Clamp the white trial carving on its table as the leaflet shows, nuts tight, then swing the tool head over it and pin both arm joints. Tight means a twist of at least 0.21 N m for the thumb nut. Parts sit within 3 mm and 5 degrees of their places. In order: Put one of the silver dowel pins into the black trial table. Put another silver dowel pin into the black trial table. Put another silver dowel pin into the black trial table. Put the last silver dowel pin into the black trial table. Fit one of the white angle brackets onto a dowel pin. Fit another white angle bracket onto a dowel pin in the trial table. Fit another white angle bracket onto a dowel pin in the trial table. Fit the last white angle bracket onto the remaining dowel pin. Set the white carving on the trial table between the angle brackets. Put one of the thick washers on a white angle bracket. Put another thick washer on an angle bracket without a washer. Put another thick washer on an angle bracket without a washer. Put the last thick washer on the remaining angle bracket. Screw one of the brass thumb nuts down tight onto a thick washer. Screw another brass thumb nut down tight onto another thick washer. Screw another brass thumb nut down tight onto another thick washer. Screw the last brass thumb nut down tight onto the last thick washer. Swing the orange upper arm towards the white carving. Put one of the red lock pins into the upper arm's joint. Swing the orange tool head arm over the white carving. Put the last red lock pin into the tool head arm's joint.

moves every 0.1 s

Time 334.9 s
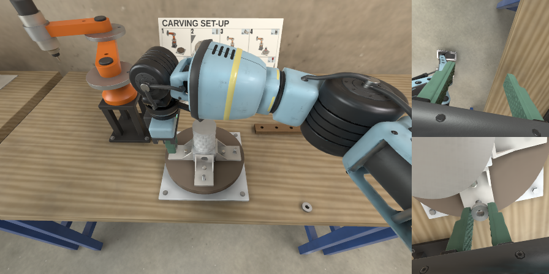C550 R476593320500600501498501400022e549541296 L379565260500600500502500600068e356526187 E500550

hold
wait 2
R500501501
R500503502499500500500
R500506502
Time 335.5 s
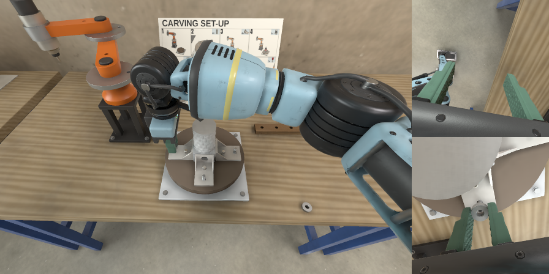C550 R476594321500600500498500400022e549541296 L379565260500600500502500600068e356526187 E500550

R500508501
R500512500
R500516500
R500511500
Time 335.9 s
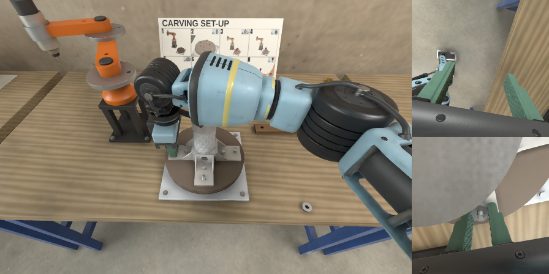C550 R476599321500600500498500400022e549544295 L379565260500600500502500600068e356526187 E500550

hold
hold
R500501500500500500516
hold
hold
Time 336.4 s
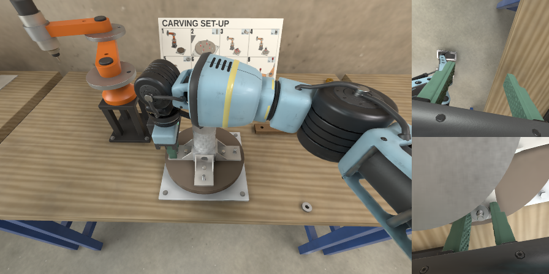C550 R476599321500600501498500400035e549544295 L379565260500600500502500600068e356526188 E500550

hold
R501495500
R501484500
R504475494500498500500
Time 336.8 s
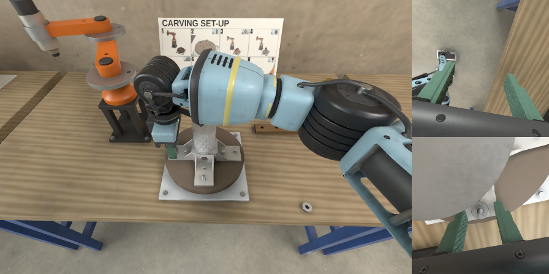C550 R476596321500600500498500400038e549543295 L379565260500600500502500600068e356526187 E500550

R510472483500493500500
R518478471500489500500
R524488463500485500500
R530496462499483500500
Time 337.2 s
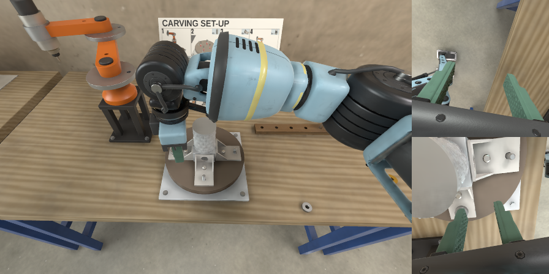C550 R483587309500600501514501401038e559539297 L379565260500600500502500600068e356526187 E500550

R534499466499482500500
R537501473499482499500
R540501479499482499500
R542500484499482500500
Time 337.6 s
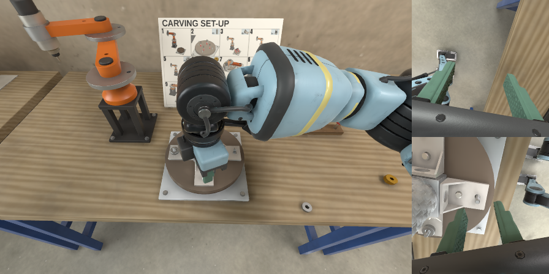C550 R499587297500600501540501408038e576540295 L379565260500600500502500600068e356526187 E500550

R543500487499482500500
R544501489500482499500
R545501492500482499500e545498483
R545500493499482500500
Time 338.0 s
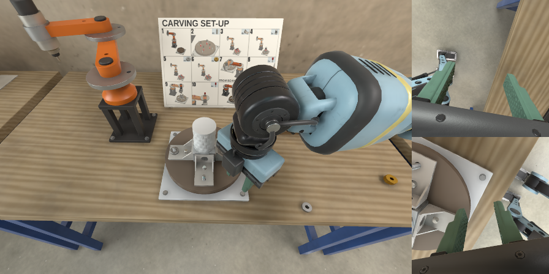C550 R518587292500600501564501423038e595540289 L379565260500600500502500600068e356526187 E500550

R545500494499482500500
R545501494500482499500
R546502494500482499500
R546504494500482500500
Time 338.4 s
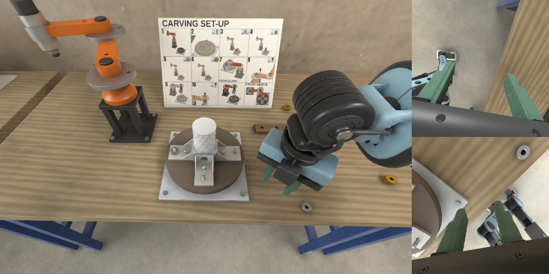C550 R539588290500600501582500443038e614541277 L379565260500600500502500600068e356526187 E500550

R545509494500482500500
R543518494500483499500e533504462
R539528494499484499500e529506463
R529533496500488500500e520509470
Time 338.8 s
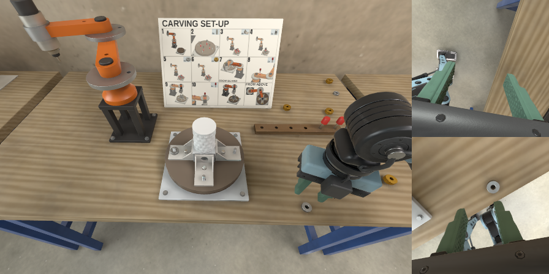C550 R557595287500600500594500467038e630543260 L379565260500600500502500600068e356526187 E500550

R517534498500494500500
R507525499500497499500
R502512499
hold
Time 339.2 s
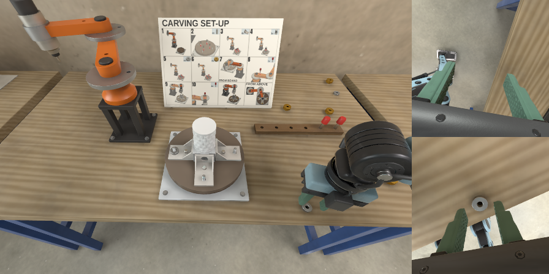C550 R562606286501600501596499473038e632547255 L379565260500600500502500600068e356526187 E500550

hold
hold
R500507501
R499514501500499501500
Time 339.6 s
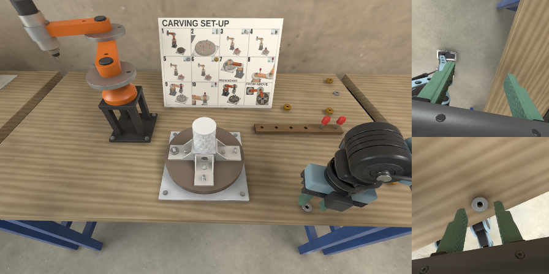C550 R562607287501600501596499473038e632547255 L379565260500600500502500600068e356526187 E500550

R500516500
R500514500
R500509500
hold
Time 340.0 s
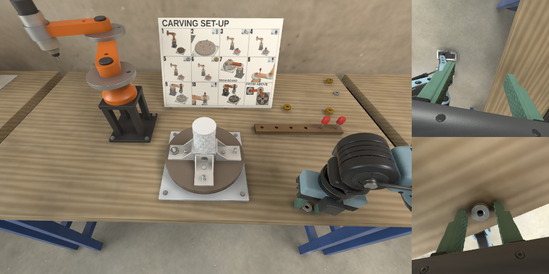C550 R562613287500600500597500474038e632549255 L379565260500600500502500600068e356526187 E500550

hold
hold
R500500500500500500462
hold
hold
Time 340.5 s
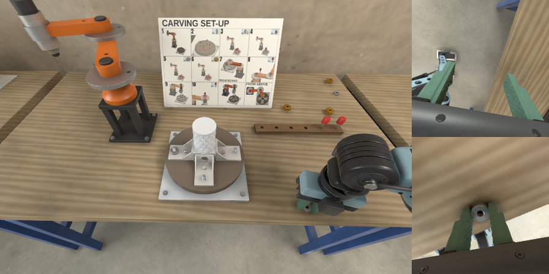C550 R562613286500600501596500474023e632550255 L379565260500600500502500600068e356526187 E500550

hold
hold
hold
R496492501
R490480503500499500500
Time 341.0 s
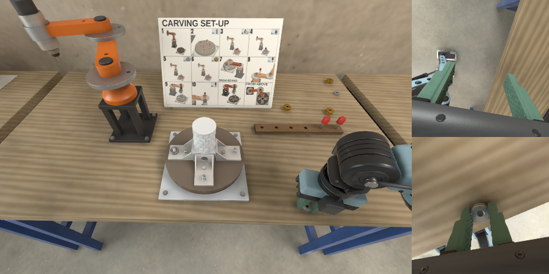C550 R561610287500600501597500474023e632549256 L379565260500600500502500600068e356526187 E500550

R478473505500497500500
R464474507500496500500e474494536
R455479509500495500500e465494543
R452483510500495500500e459495543
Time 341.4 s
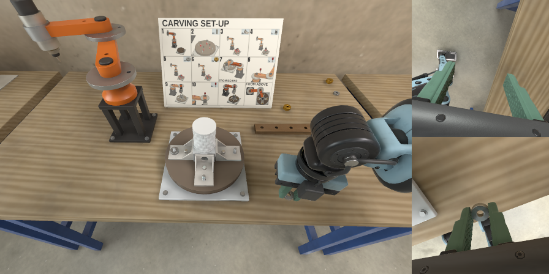C550 R545600290500600501598500480023e622547269 L379565260500600500502500600068e356526187 E500550

R450486510500495500500
R450488510500495500500
R450490511500495501500
R450491511500494501500
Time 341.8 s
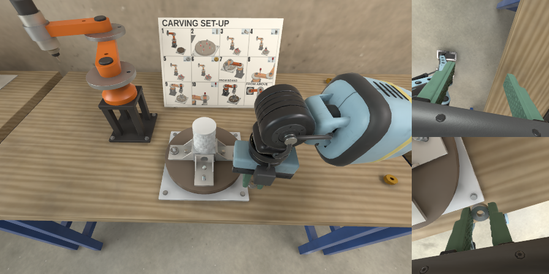C550 R522595295500600500599500488023e602546285 L379565260499600500502500600068e356526187 E500550

R449491510500494500500
R449492510500495500500
R454496509501495501500e455493514
R462501508501496501500e464495509
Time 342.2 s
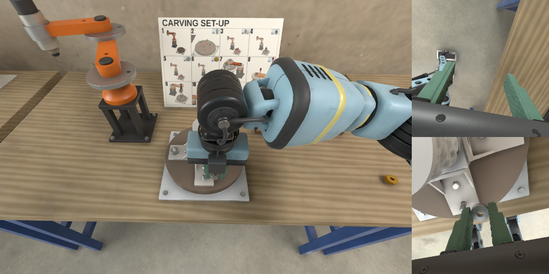C550 R501592299500600500600500496023e580543294 L379565260500600500502500600068e356526187 E500550

R476503505e478502504
R490502503500499501500e491502501
hold
hold
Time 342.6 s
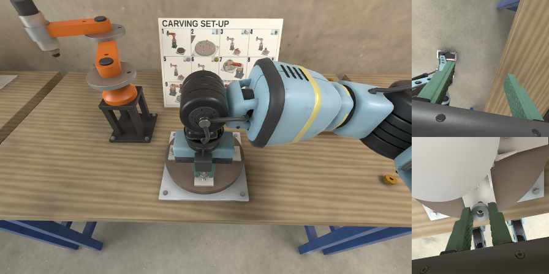C550 R497593300500600500600500497023e574544295 L379565260500600500502500600068e356526187 E500550

hold
R500501499
R500503498500499499500
R500506498
R500508499
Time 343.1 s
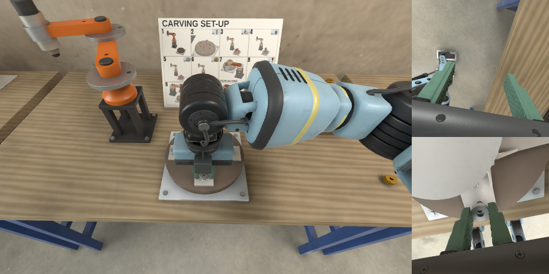C550 R497595299500600500600500498023e574545295 L379565260500600500502500600068e356526187 E500550

R500512500
R500515500
R500511500
hold
